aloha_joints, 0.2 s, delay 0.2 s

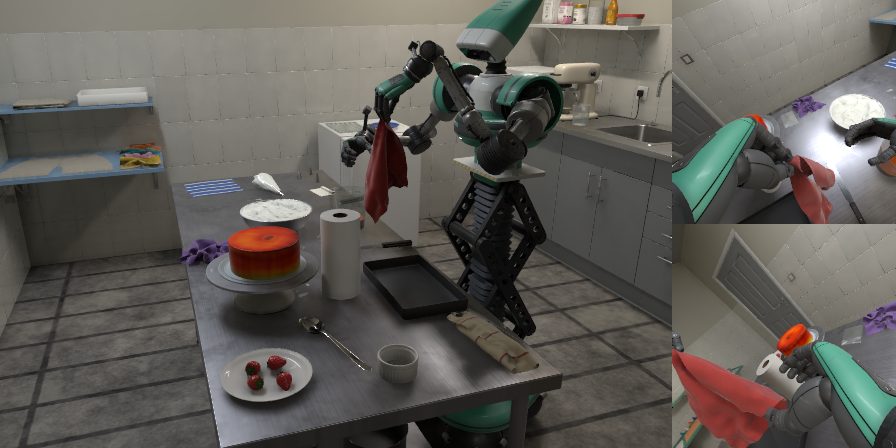R joints 8 43 -18 119 91 -33 40, 445 -58 1161, -5 98 -17, 100 5 1, 50, tips 15 14 124, 21 80 125, 4 79 125, -13 80 122, -27 81 109. L joints 64 38 -28 117 67 -102 54, 442 111 1311, -5 -33 -94, -99 14 0, 0, tips 14 -42 125, 22 -50 126, 3 -49 126, -13 -47 121, -27 -49 109. Torso joints 399. Base. Camera 1141 1676 1594, -31 -89 -34, -94 33 -1
[1.124, 0.667, -0.480, 2.044, 1.166, -1.785, 0.934, 0.00, 0.014, -0.042, 0.125, 0.022, -0.050, 0.126, 0.003, -0.049, 0.126, -0.013, -0.047, 0.121, -0.027, -0.049, 0.109, 0.141, 0.751, -0.309, 2.069, 1.582, -0.569, 0.699, 0.52, 0.015, 0.014, 0.124, 0.021, 0.080, 0.125, 0.004, 0.079, 0.125, -0.013, 0.080, 0.122, -0.027, 0.081, 0.109, 0.399, 0.000, 0.000, 0.000]

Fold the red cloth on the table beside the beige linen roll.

[1.125, 0.667, -0.480, 2.044, 1.166, -1.785, 0.934, 0.00, 0.017, -0.060, 0.118, 0.020, -0.038, 0.120, 0.004, -0.043, 0.123, -0.013, -0.048, 0.121, -0.027, -0.049, 0.109, 0.140, 0.751, -0.308, 2.070, 1.582, -0.569, 0.700, 0.53, 0.015, 0.014, 0.124, 0.021, 0.080, 0.125, 0.004, 0.080, 0.125, -0.012, 0.080, 0.121, -0.027, 0.081, 0.109, 0.399, 0.000, 0.000, 0.000]
